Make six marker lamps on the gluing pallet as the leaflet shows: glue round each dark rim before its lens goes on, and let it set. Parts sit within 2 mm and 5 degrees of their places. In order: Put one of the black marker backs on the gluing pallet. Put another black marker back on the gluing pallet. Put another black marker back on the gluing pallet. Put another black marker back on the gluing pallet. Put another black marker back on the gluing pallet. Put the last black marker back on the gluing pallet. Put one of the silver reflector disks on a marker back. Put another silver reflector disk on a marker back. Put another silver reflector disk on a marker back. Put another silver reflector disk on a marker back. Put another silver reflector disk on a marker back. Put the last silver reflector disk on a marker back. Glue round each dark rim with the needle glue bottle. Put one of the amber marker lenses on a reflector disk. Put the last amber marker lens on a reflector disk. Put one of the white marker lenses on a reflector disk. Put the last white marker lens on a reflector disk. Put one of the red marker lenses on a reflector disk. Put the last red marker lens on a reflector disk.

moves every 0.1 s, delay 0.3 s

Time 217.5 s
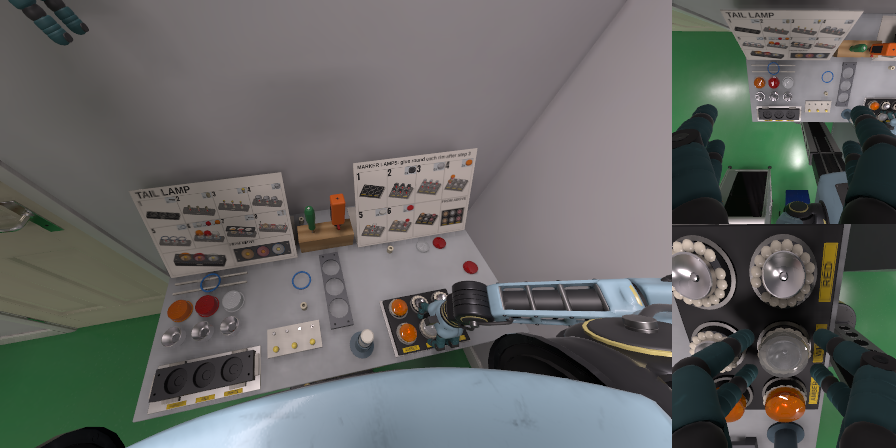C554 R567667286500600500518500402051t519467631i519533631m481533631r481466631e623563268 L410518328500600500598500518112t519566631i519434631m481434631r481566631e411499261 E490554

R507465540500530500500
R509471553500536500500
R511479562500540500500
R511486566500540500500
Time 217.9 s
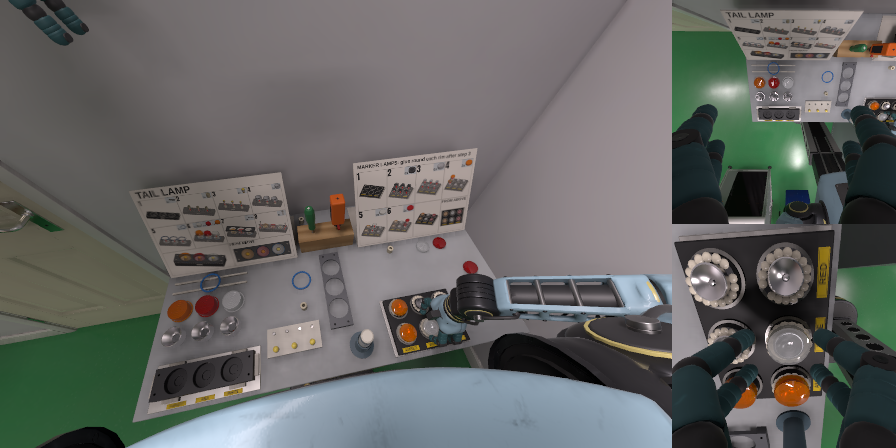C554 R567660288500600500510500401050t519467631i519533631m481533631r481466631e624558266 L411518328500600500598500518112t519566631i519434631m481434631r481566631e411499261 E490554

R512491568500540500500
R512495568500540500500e489514527
R512499569501539500500e486516530
R512502569501539500500
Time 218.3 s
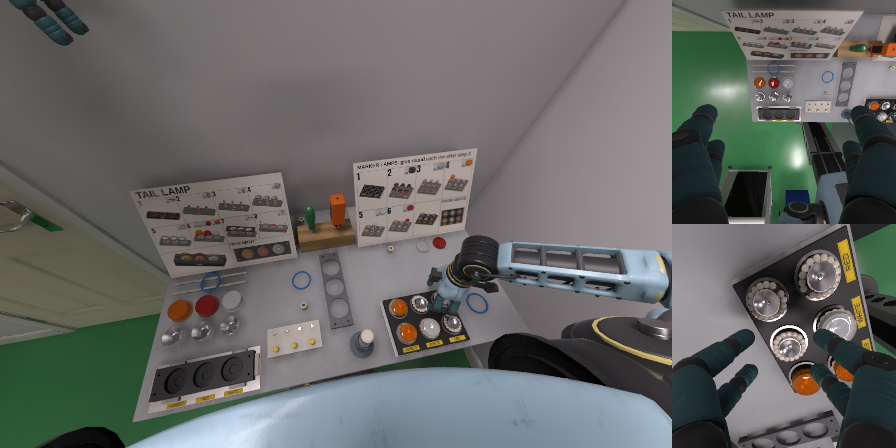C554 R570653305500600500471500404050t519467631i519533631m481533631r481466631e623557268 L410518329500600500598500518112t519566631i519434631m481434631r481566631e411499261 E490554

R512507569501539499500
R512512567501540499500
R511519564501540499500
R511527558501539499500
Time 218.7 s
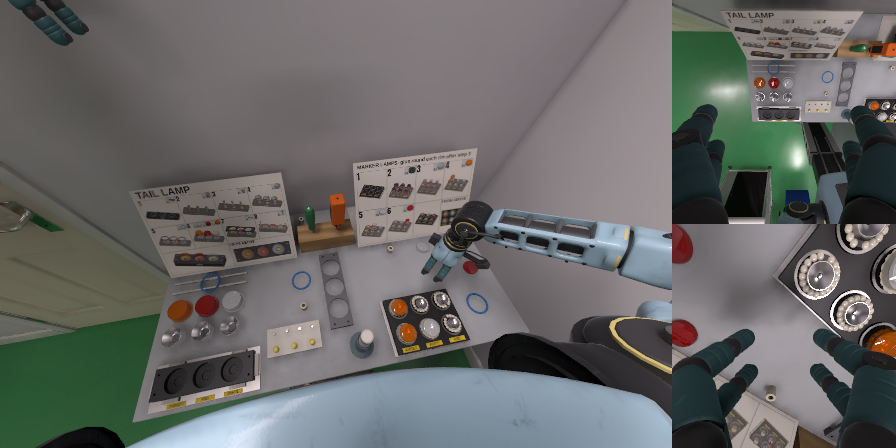C554 R574652327500600499435499424050t519467631i519533631m481533631r481466631e620562276 L411518328500600500598500518112t519566631i519434631m481434631r481566631e411499261 E490554

R509533547501534499500
R506535531502526499500
R503530517502517499500
hold
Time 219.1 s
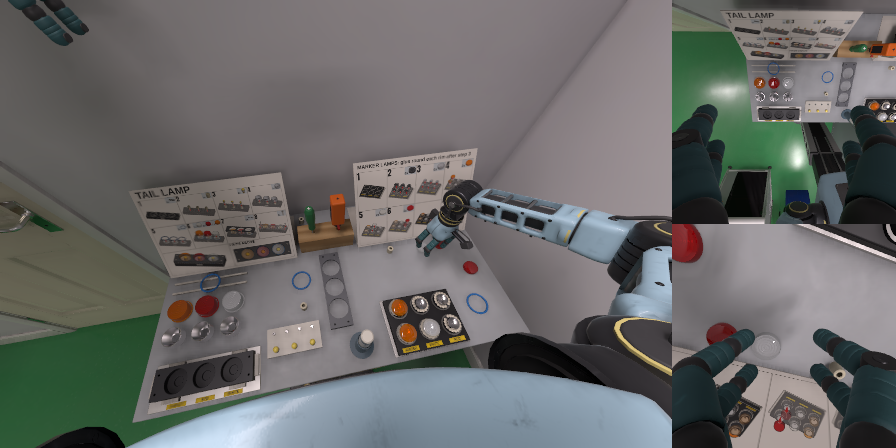C554 R578657347500600499409499458050t519467631i519533631m481533631r481466631e612570287 L411518328500600500598500518112t519566631i519434631m481434631r481566631e411499260 E490554

R501510501
hold
hold
hold
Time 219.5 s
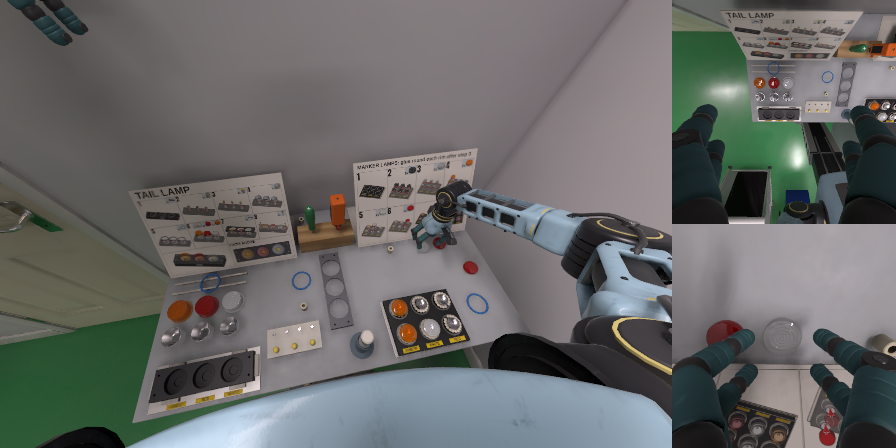C554 R579667355500600499402499480050t519467631i519533631m481533631r481466631e605576292 L411518328500600500598500518112t519566631i519434631m481434631r481566631e411499260 E490554

hold
R499506499t500505500i500495500m500495500r500505500
R500513499
R500519498500501500500t500505500i500495500m500495500r500505500
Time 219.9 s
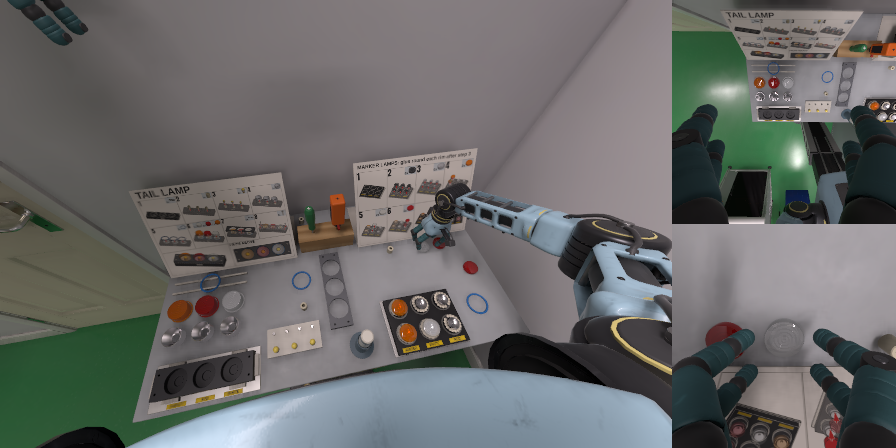C554 R579668355500600500402500481050t519467631i519533631m481533631r481466631e604576292 L411518328500600500598500518112t519566631i519434631m481434631r481566631e411499260 E490554

R500521498t500506500i500495500m500495500r500505500
R500518498t500506500i500495500m500495500r500505500
R500513499t500506500i500495500m500495500r500505500
Rt500506500i500495500m500495500r500506500
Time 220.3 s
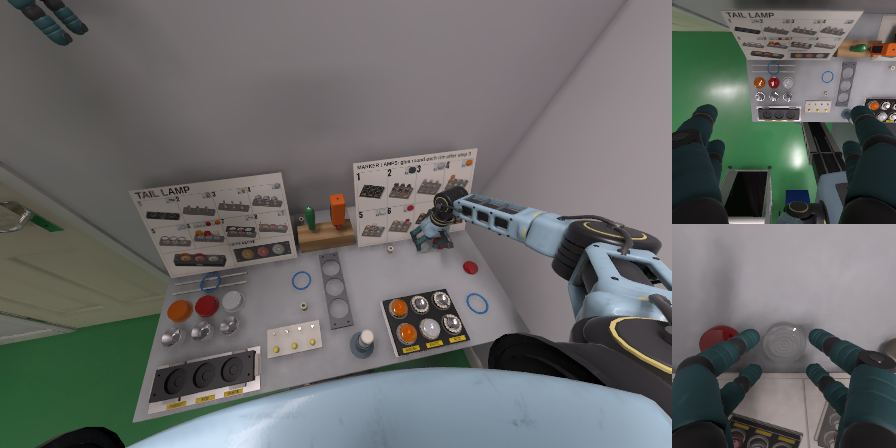C554 R579672356500600500402500481041t519472631i519529631m481529631r481471631e603578293 L411518328500600500598500518112t519566631i519434631m481434631r481566631e411499260 E490554

Rt500506500i500495500m500495500r500506500
Rt500503500i500494500m500495500r500506500
Rt500502499i500498499m500498499r500502499
Rt500504498i500495498m500495498r500504498
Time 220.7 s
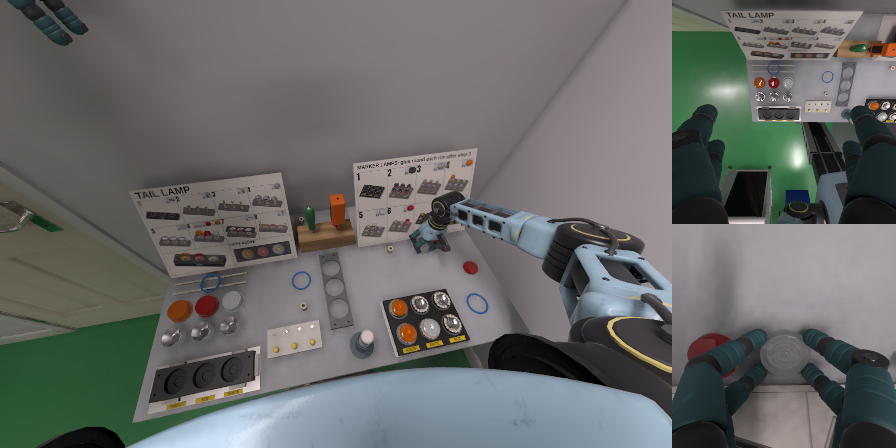C554 R579676356500600500402500482029t519478632i519524631m481524631r481476631e601580293 L411518328500600500598500518112t519566631i519434631m481434631r481566631e411499260 E490554

hold
hold
Ri500496499
hold
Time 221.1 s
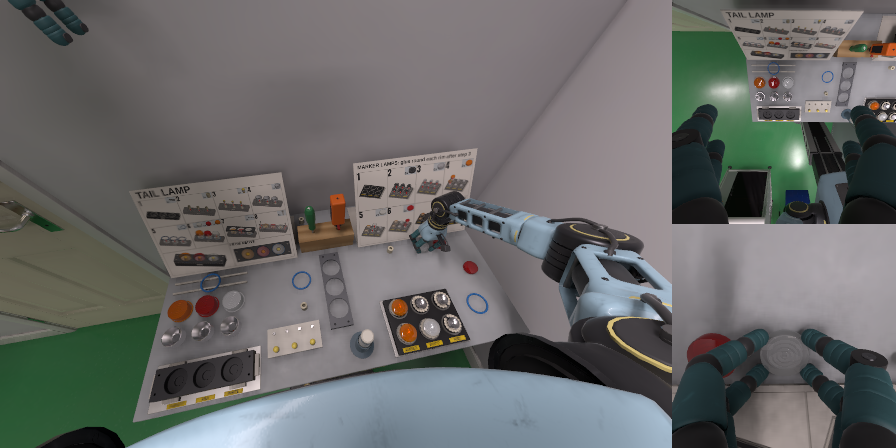C554 R579676356500600500402500482027t519480631i519523631m481523631r481478631e601580294 L411518328500600500598500518112t519566631i519434631m481434631r481566631e411499260 E490554

R500498498
R500488497
R499476493
R494464482
R490458467
R485462452
R483469440
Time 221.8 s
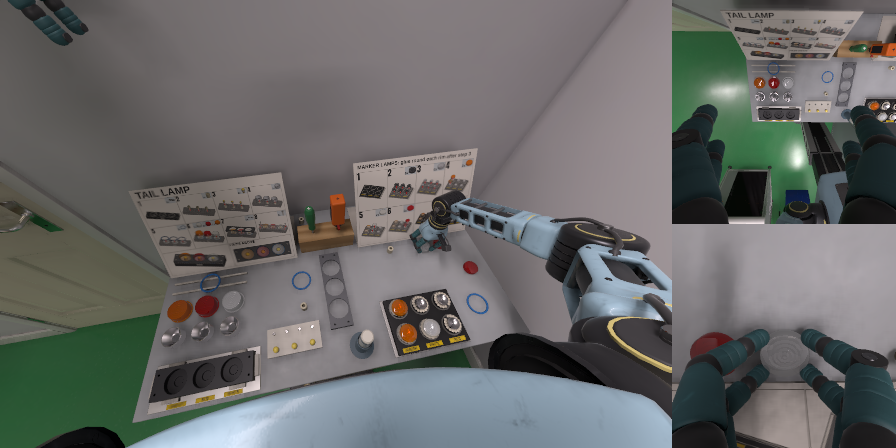C554 R579673355500600500402500482026t519480631i519522631m481523631r481478631e602579292 L411518328500600500598500518112t519566631i519434631m481434631r481566631e411499260 E490554

R480479434
R479485431
R478491429
R478495429
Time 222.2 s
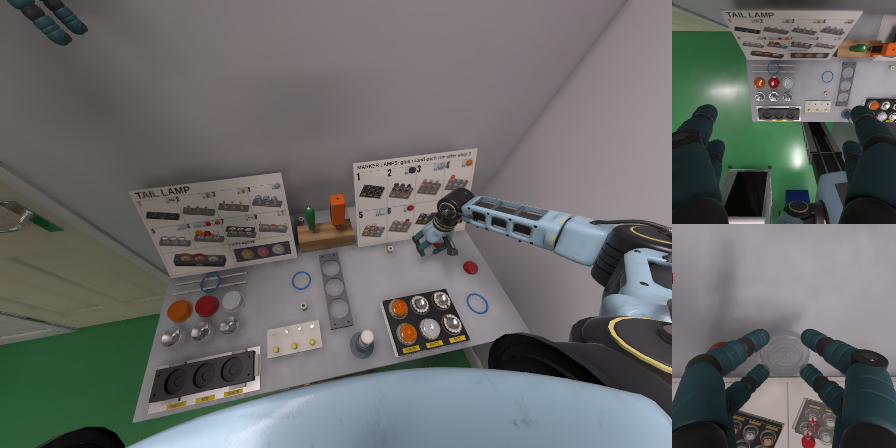C554 R576662344501600501402501482026t519480631i519522631m481523631r481478631e612571285 L411518328500600500598500518112t519566631i519434631m481434631r481566631e411499260 E490554

R479499429
R480502432
R483507444
R487510458
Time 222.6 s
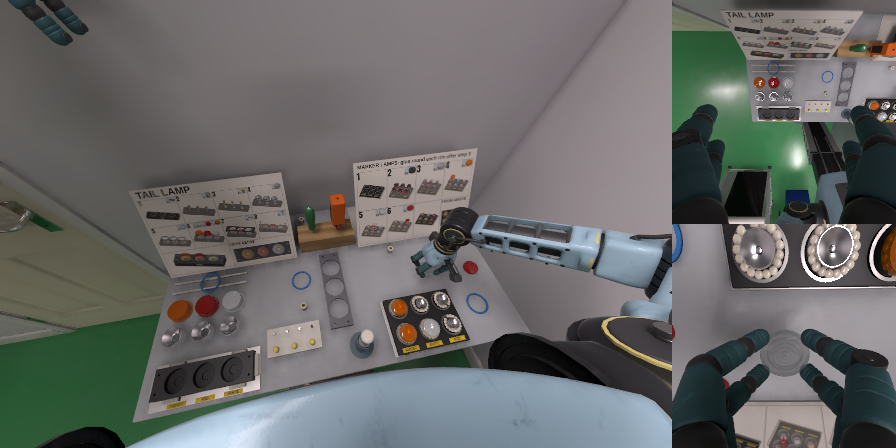C554 R569658323501600501402501482026t519480631i519522631m481523631r481478631e618566277 L411518328500600500598500518112t519566631i519434631m481434631r481566631e411499260 E490554

R492509475
hold
hold
R499501497
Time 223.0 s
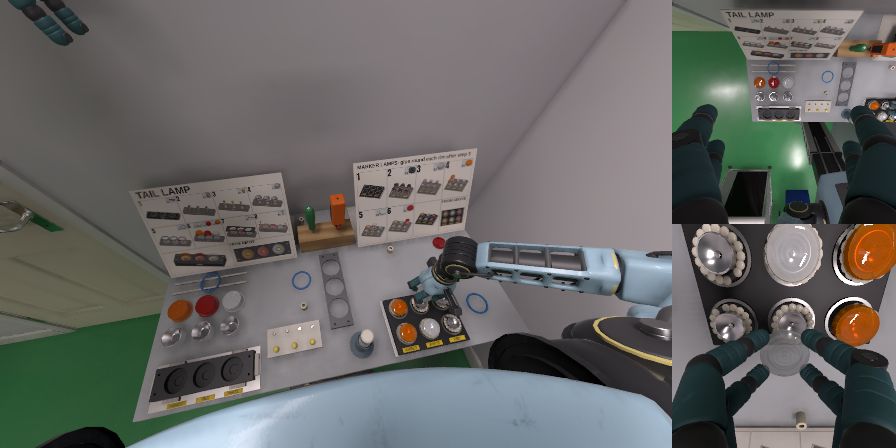C554 R564660305500600501402500482026t519480631i519522631m481523631r481478631e621565273 L411518328500600500598500518112t519566631i519434631m481434631r481566631e411499261 E490554

hold
hold
R500504498
R501509498
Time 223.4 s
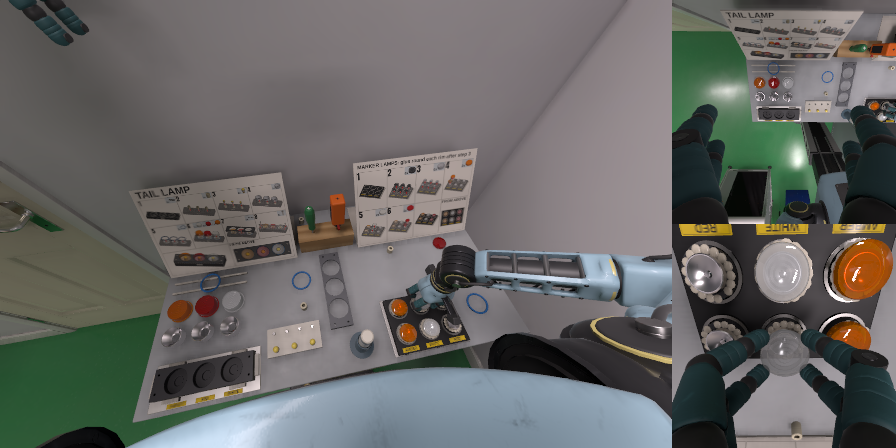C554 R563662302500600500402500482026t519480631i519522631m481523631r481478631e620565273 L411518328500600500598500518112t519566631i519434631m481434631r481566631e411499261 E490554

R501512498
R501512498
R500510499
R500508499
R500505499e498501505
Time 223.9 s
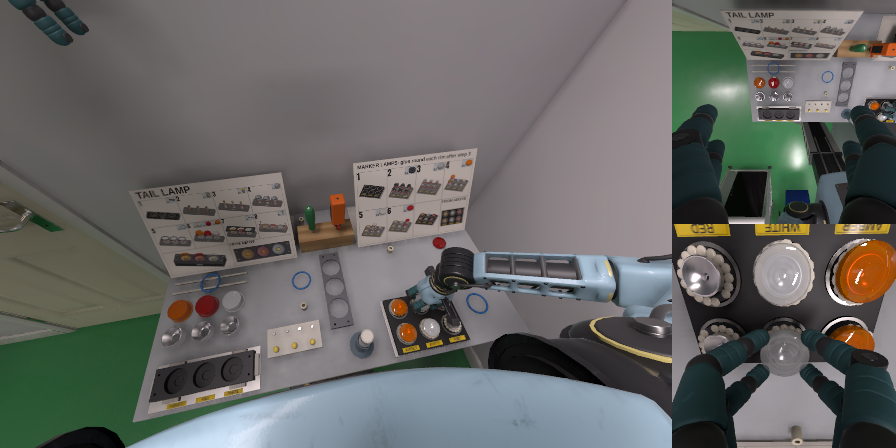C554 R563664302500600500402500482026t519480631i519522631m481523631r481478631e620566273 L410518328500600500598500518112t519566631i519434631m481434631r481566631e411499261 E490554

hold
hold
hold
hold
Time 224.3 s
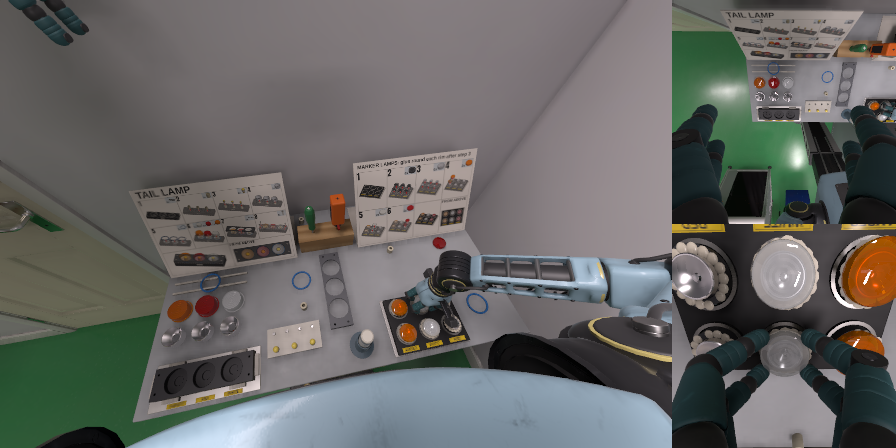C554 R564667302500600500402500482026t519480631i519522631m481523631r481478631e619568274 L411518328500600500598500518112t519566631i519434631m481434631r481566631e411499261 E490554

hold
Rt500502500m500497500r500503500
Rt500501500i500499500m500499500r500501500
Rt500499500i500501500m500501500r500499500
Rt500497500i500504500m500503500r500497500
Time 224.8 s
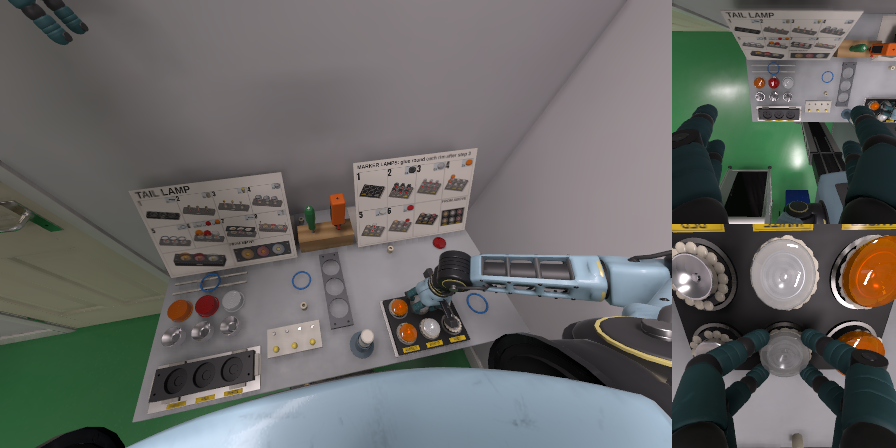C554 R564667302500600500402500482027t519479631i519523631m481523631r481477631e619567274 L411518328500600500598500518112t519566631i519434631m481434631r481566631e412499261 E490554

Rt500495500i500505500m500505500r500495500
Rt500487500i500512500m500512500r500488500
Rt500489500i500508500m500510500r500490500
Rt500493500m500506500r500494500
Rm500501500
hold
R500497499500499500500
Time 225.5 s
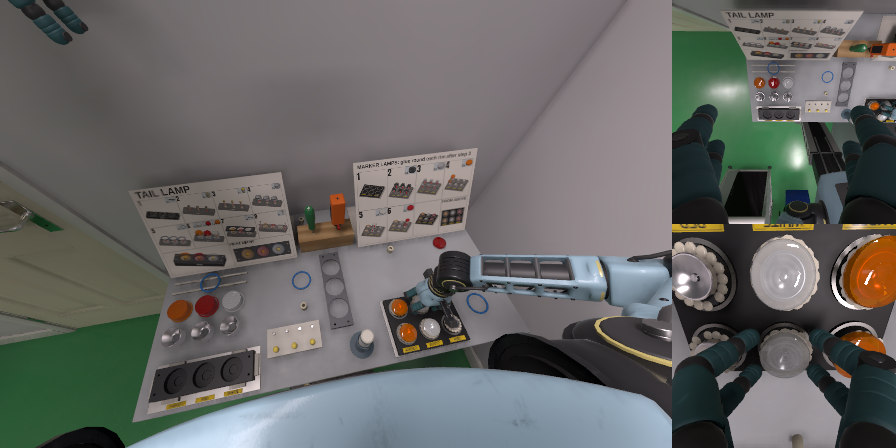C554 R564667302500600500402500482046t519469631i519531631m481532631r481469631e619567274 L411518328500600500598500518112t519566631i519434631m481434631r481566631e411499261 E490554

R500487500
R503475501500498500500
R515465509500494500500
R528462516500490500500
R542467526500486500500
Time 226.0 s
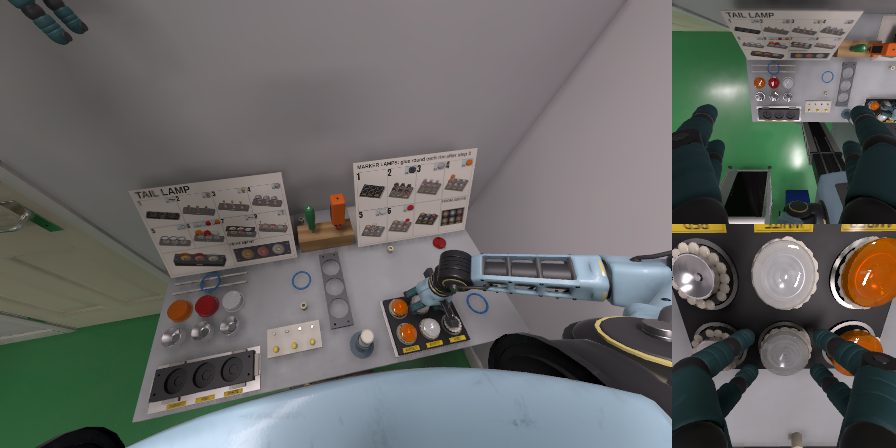C554 R564665302500600500402500481050t519467631i519533631m481533631r481467631e619567274 L411518328500600500598500518112t519566631i519434631m481434631r481566631e411499261 E490554

R552475532500485500500
R558484536500484500500
R560491538500485500500
R561496538500485500500
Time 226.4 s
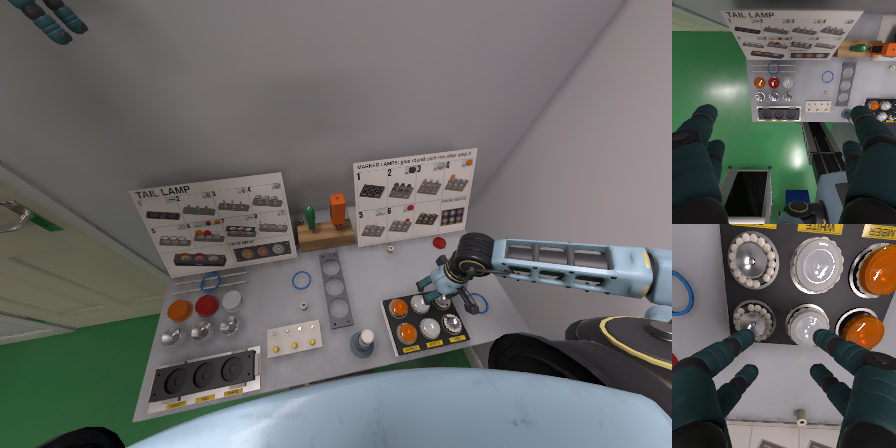C554 R572654307500600500404500471050t519467631i519533631m481533631r481467631e623559269 L411518328500600500598500518112t519566631i519434631m481434631r481566631e412499261 E490554

R561501538501485500500
R560507537501484499500
R559514536501484499500
R554523534501485499500
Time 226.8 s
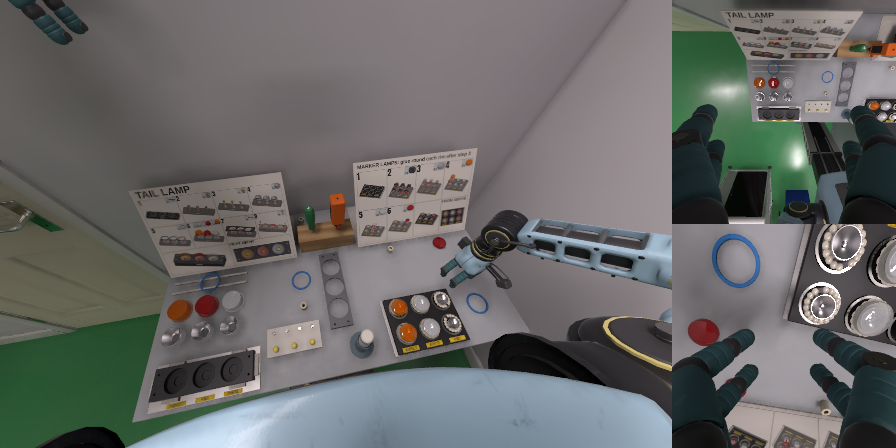C554 R590652319499600499410499456050t519467631i519533631m481533631r481467631e624554266 L410518328500600500598500518112t519566631i519434631m481434631r481566631e411499261 E490554

R548532529501486499500
R535536521501489499500
R522535512501492499500
R511525505501495499500
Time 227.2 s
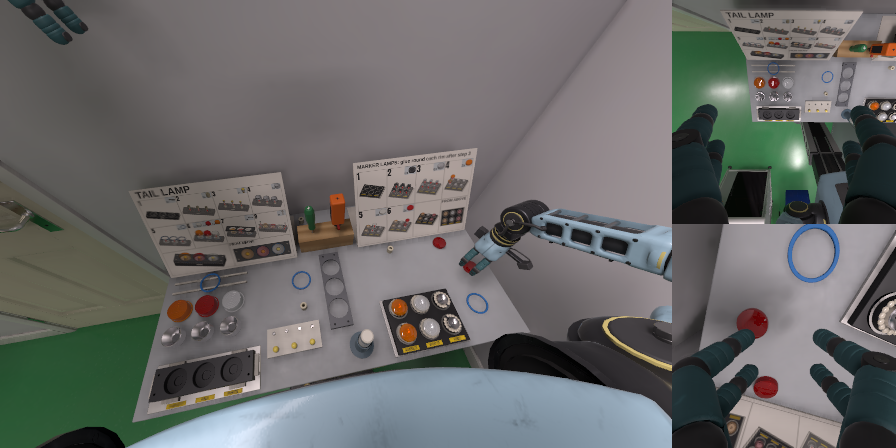C554 R608657330499600499418499442050t519467631i519533631m481533631r481467631e623556269 L410518328500600500598500518112t519566631i519434631m481434631r481566631e411499261 E490554

hold
hold
hold
hold
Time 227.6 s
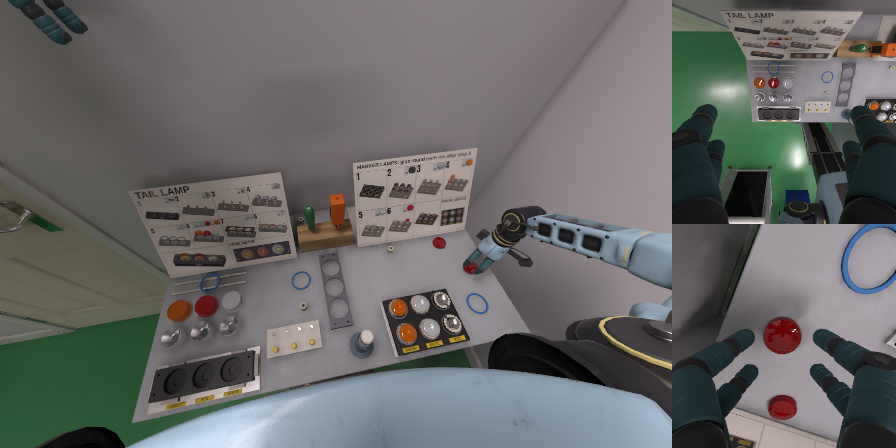C554 R615666335499600500424499435050t519467631i519533631m481533631r481467631e620564274 L410518328500600500598500518112t519566631i519434631m481434631r481566631e411499260 E490554

R499500499
R499501499t500505500i500495500m500495500r500505500
R499507499
R499514499t500505500m500495500
R499519499t500505500i500495500m500495500r500505500
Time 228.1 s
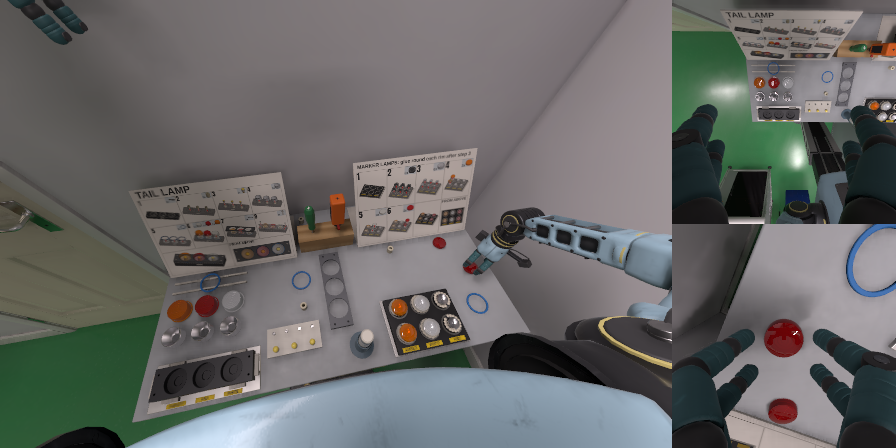C554 R616667335500600500424500435050t519467631i519533631m481533631r481467631e620564275 L411518328500600500598500518112t519566631i519434631m481434631r481566631e411499261 E490554

R499520499t500505500i500495500m500495500r500505500
R499517499t500505500i500495500m500495500r500505500
R500512499t500505500i500495500m500495500r500505500
R500507499t500505500i500495500m500495500r500505500
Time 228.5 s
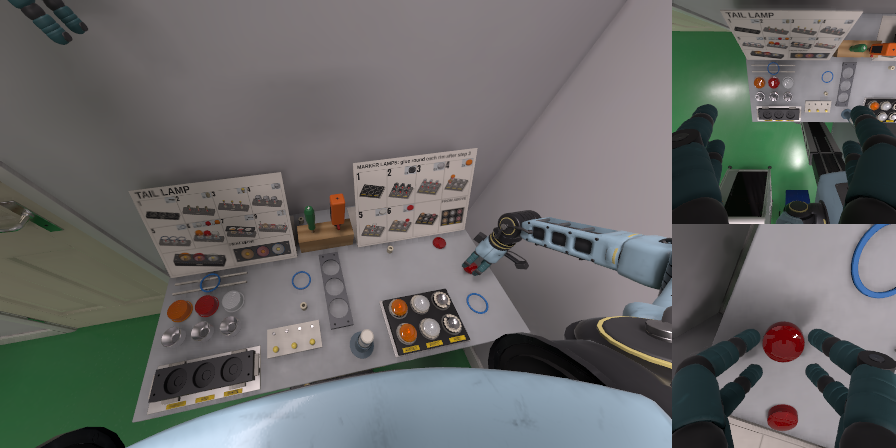C554 R616671335500600500424500435040t519473631i519528631m481528631r481472631e619566276 L411518328500600500598500518112t519566631i519434631m481434631r481566631e411499261 E490554

Rt500505500i500495500m500495500r500505500
Rt500501500i500498500m500498500r500501500
Rt500502499i500496499m500496499r500503499
hold
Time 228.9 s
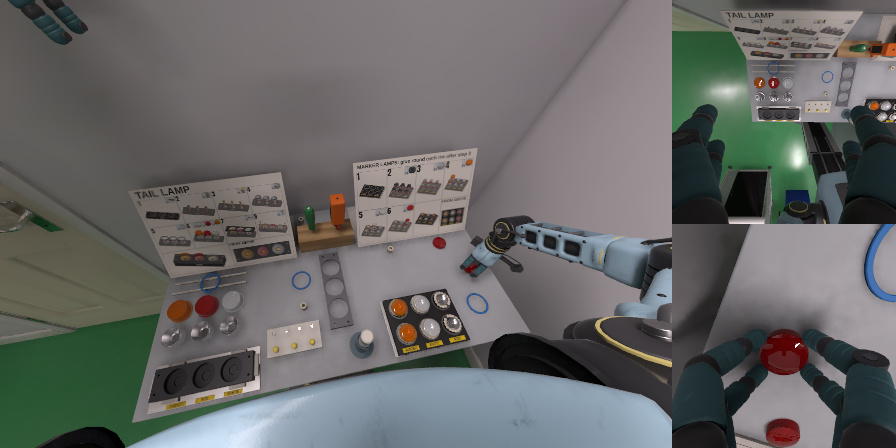C554 R616675335500600500424500435029t519478631i519523631m481523631r481477631e617569277 L411518328500600500598500518112t519566631i519434631m481434631r481566631e411499260 E490554

Rr500504499
hold
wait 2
R499499499
R498488498500498500500
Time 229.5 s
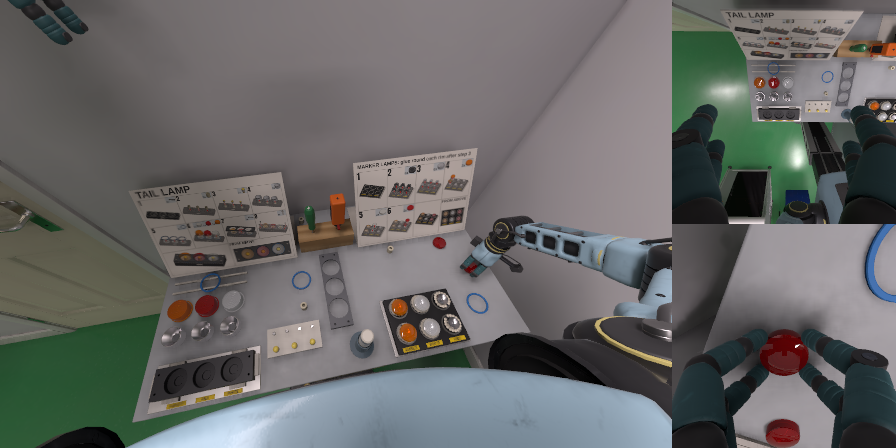C554 R616675335500600500424500435028t519478631i519523631m481522631r481477631e617569278 L411518328500600500598500518112t519566631i519434631m481434631r481566631e412499261 E490554

R496476494500494500500
R489463483500486500500
R479458470500478500500
R470461456500472500500
R463469447499468500500
R459479441499466500500
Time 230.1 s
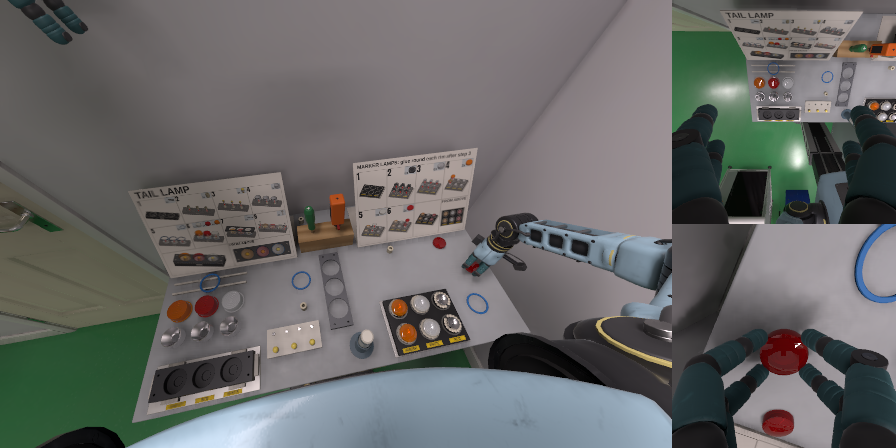C554 R615670334500600500427500431028t519478631i519523631m481522631r481477631e619565275 L411518328500600500598500518112t519566631i519434631m481434631r481566631e411499260 E490554

R457486439499465500500
R456491438499465501500
R456495437499465501500
R456499438499465501500
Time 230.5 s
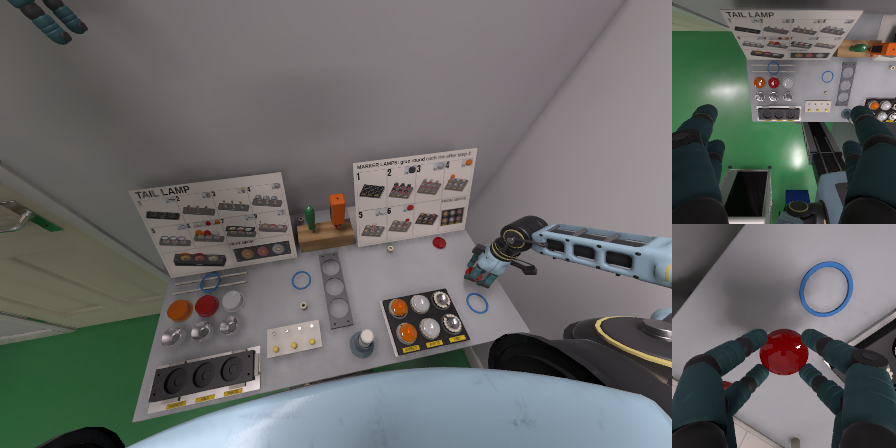C554 R605660320501600501452501412028t519478631i519523631m481522631r481477631e624554266 L410518328500600500598500518112t519566631i519434631m481434631r481566631e411499261 E490554

R458503440499465501500
R466507452499469501500
R475510466499476501500
R486509481499485501500
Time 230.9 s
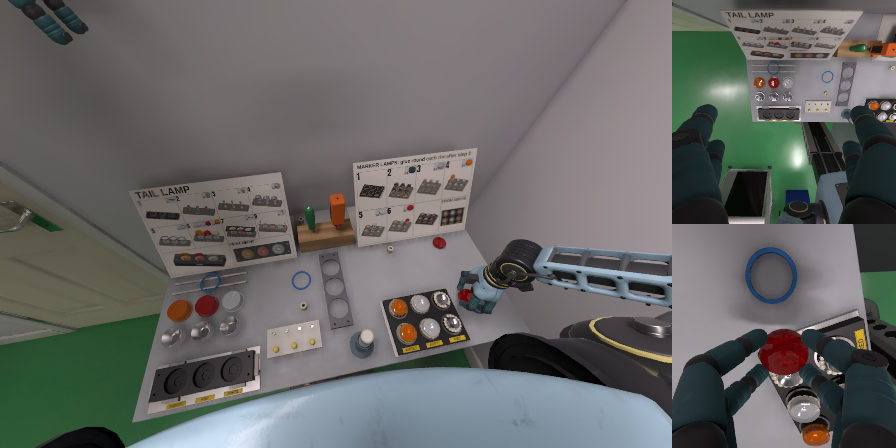C554 R592658302501600501487501401028t519478631i519523631m481522631r481477631e625548260 L410518328500600500598500518112t519566631i519434631m481434631r481566631e411499261 E490554

R493506490
hold
hold
hold
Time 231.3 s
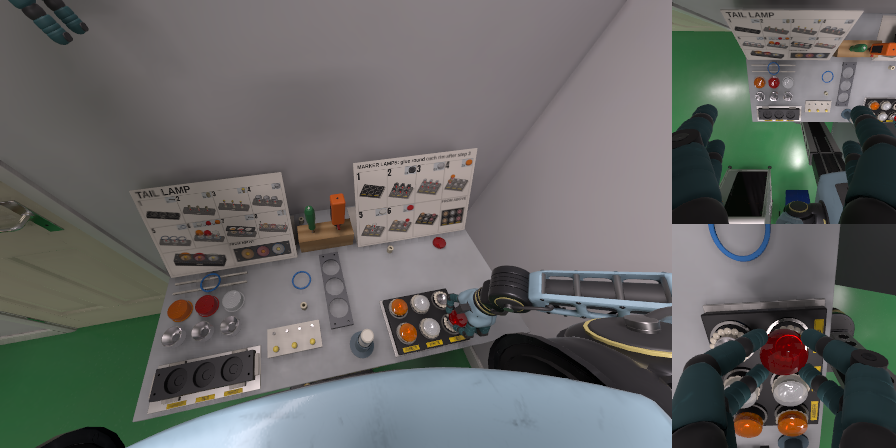C554 R584661290501600500516500401028t519478631i519523631m481522631r481477631e625549260 L410518329500600500598500518112t519566631i519434631m481434631r481566631e412499261 E490554

R499504498
R499509499
R499512499
R500512499
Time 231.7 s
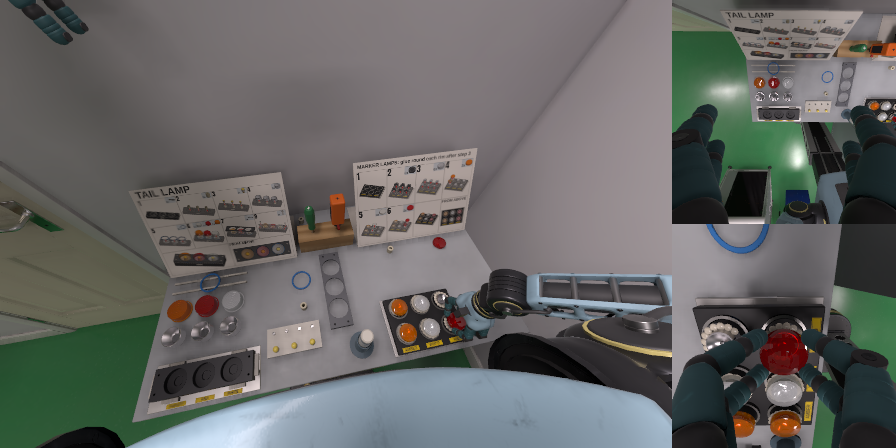C554 R583662289500600500518500402028t519478631i519523631m481522631r481477631e625549261 L410518328500600500598500518112t519566631i519434631m481434631r481566631e411499261 E490554

R500510499
R500508499
R500505499501499500500
hold
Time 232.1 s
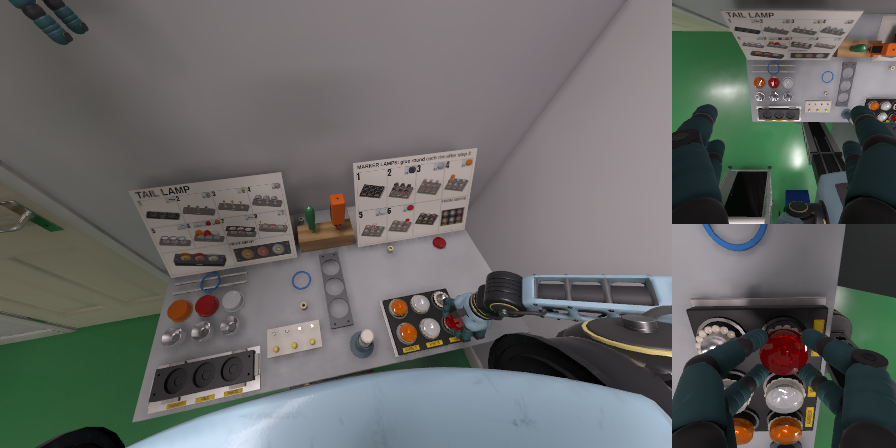C554 R583665289500600499518499402028t519478631i519523631m481522631r481477631e625552262 L410518329500600500598500518112t519566631i519434631m481434631r481566631e411499261 E490554

hold
R500501499500500500500
hold
hold
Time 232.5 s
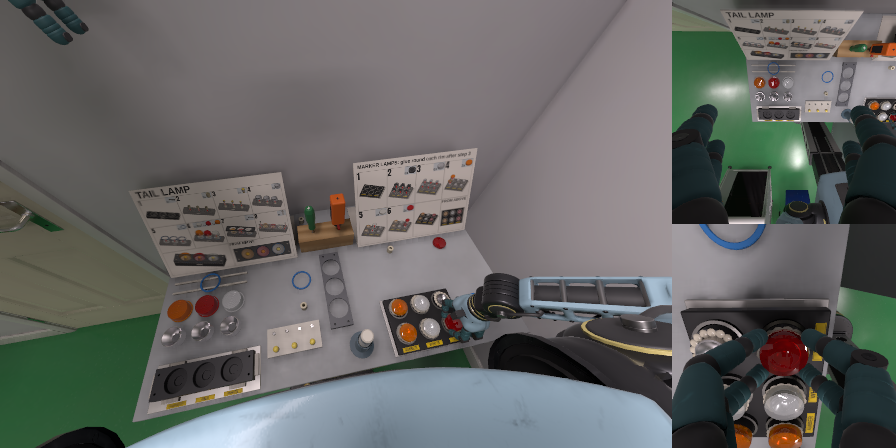C554 R583666289500600500519500402028t519478631i519523631m481522631r481477631e625553263 L411518328500600500598500518112t519566631i519434631m481434631r481566631e412499261 E490554

Ri500497499m500498499r500503499
Rt500501500i500499500m500499500r500501500
Rt500499500i500501500m500501500r500499500
Rt500496500i500503500m500503500r500497500
Rt500494500i500505500m500505500r500495500
Rt500488500i500511500m500512500r500489500
Rt500491500i500508500m500509500r500491500
Rt500495500r500494500
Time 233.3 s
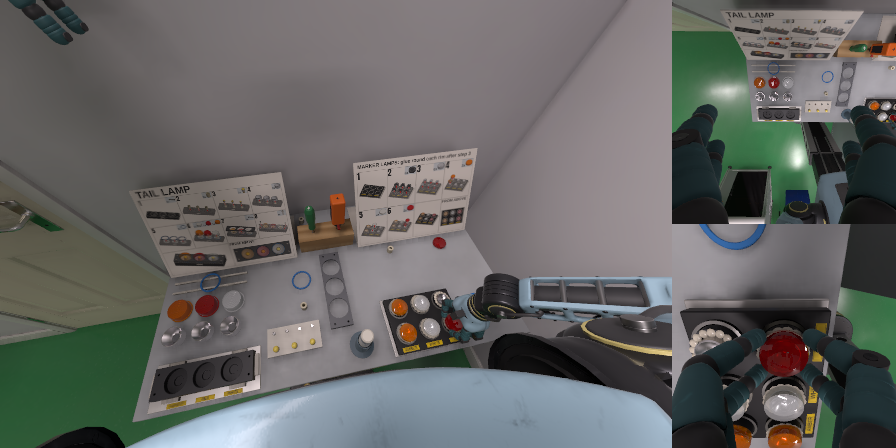C554 R583667289500600500519500402032t519476631i519525631m481524631r481476631e625553263 L410518329500600500598500518112t519566631i519434631m481434631r481566631e412499261 E490554

Rm500502500r500498500
hold
R499498499
R500488500500502500500
R500476503500506500500
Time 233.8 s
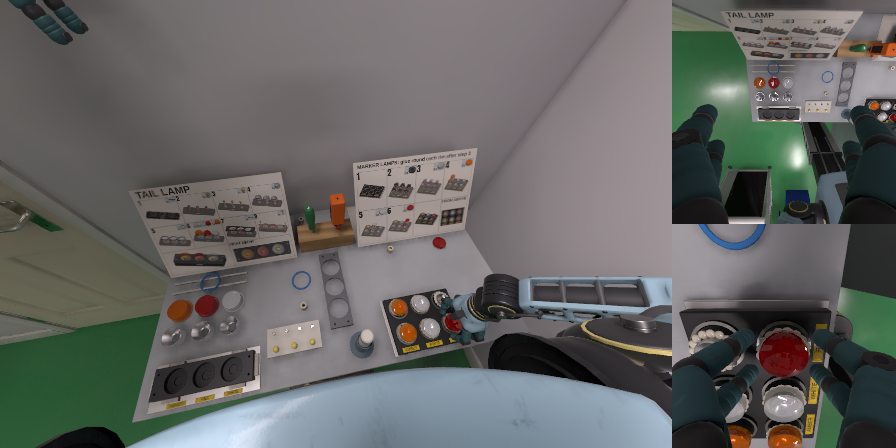C554 R583667289500600500519500402050t519467631i519533631m481533631r481467631e625553263 L410518328500600500598500518112t519566631i519434631m481434631r481566631e411499261 E490554

R503466516500516500500
R505463531500526500500e502488489
R508468547500534500500e500498497
R509475559500538500500
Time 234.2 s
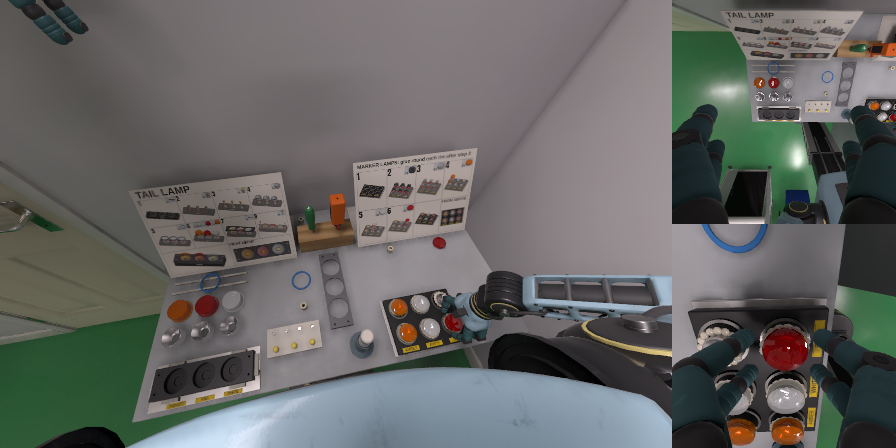C554 R583663289500600500516500401050t519467631i519533631m481533631r481467631e625551262 L410518328500600500598500518112t519566631i519434631m481434631r481566631e411499261 E490554

R511483565500540500500
R511489569500540500500
R511493569501540500500
R511497570501539500500
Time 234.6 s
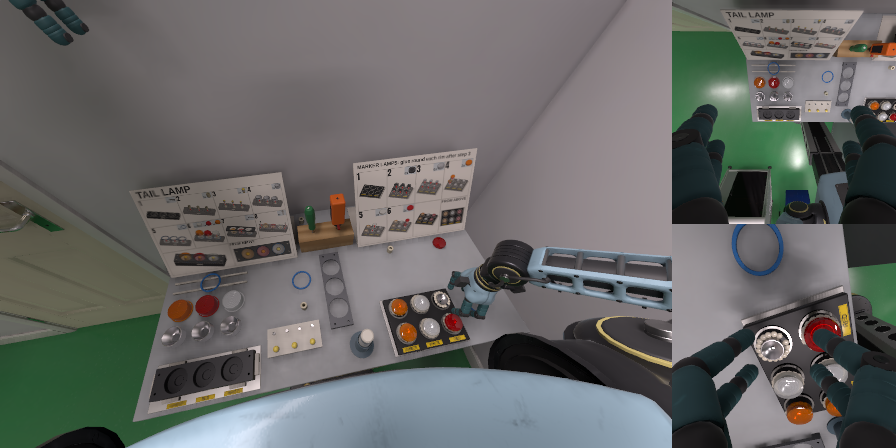C554 R586654304500600500481500402050t519467631i519533631m481533631r481467631e625549260 L410518329500600500598500518112t519566631i519434631m481434631r481566631e411499261 E490554

R511500569501539500500
R511504569501539499500
R511509568501539499500
R511515567501540499500
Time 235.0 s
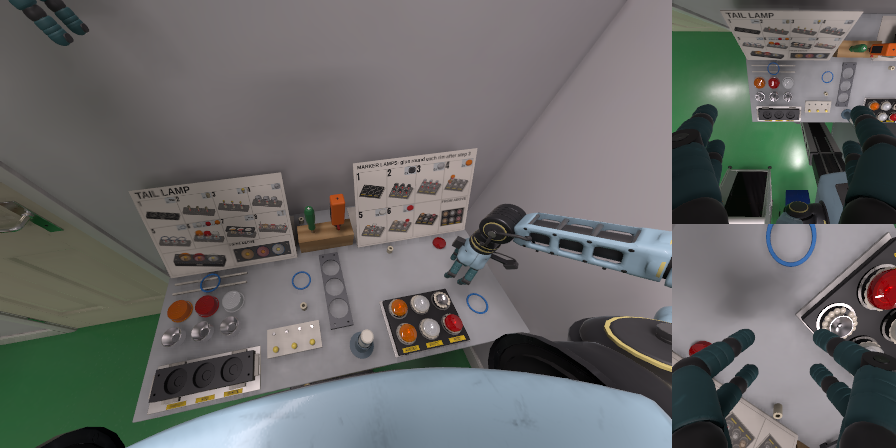C554 R589652325500600499443499418050t519467631i519533631m481533631r481467631e623555268 L411518328500600500598500518112t519566631i519434631m481434631r481566631e411499261 E490554

R510523562501539499500
R509531554501537499500
R506535540502530499500
R504534525502522499500
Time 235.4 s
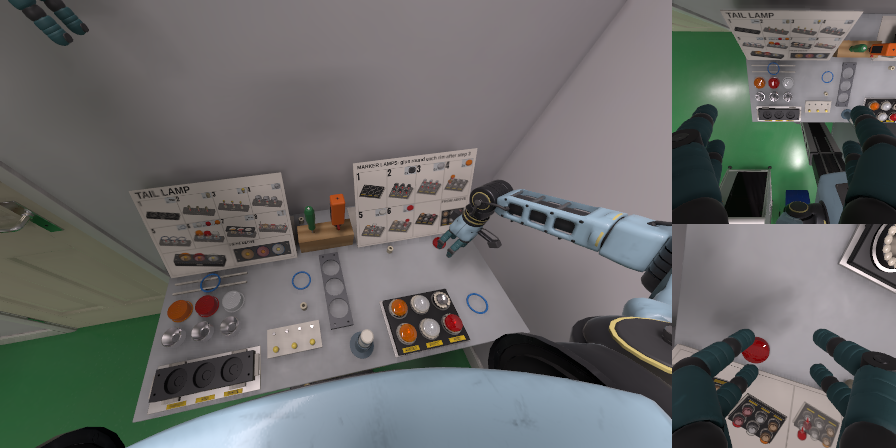C554 R593655346499600499414499448050t519467631i519533631m481533631r481467631e617565280 L411518328500600500598500518112t519566631i519434631m481434631r481566631e411499260 E490554

R502525511502513498500
hold
hold
hold
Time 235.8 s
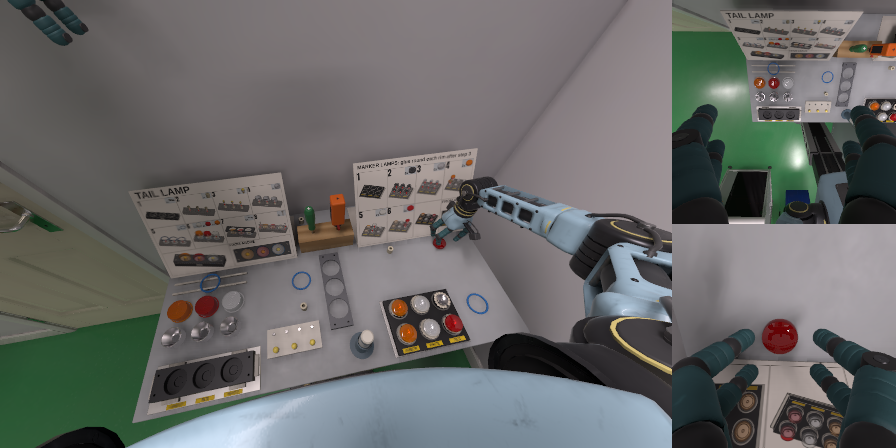C554 R595665358499600499403498478050t519467631i519533631m481533631r481467631e607574290 L411518328500600500598500518112t519566631i519434631m481434631r481566631e411499260 E490554

R500500499
R500500499500500500500
hold
hold
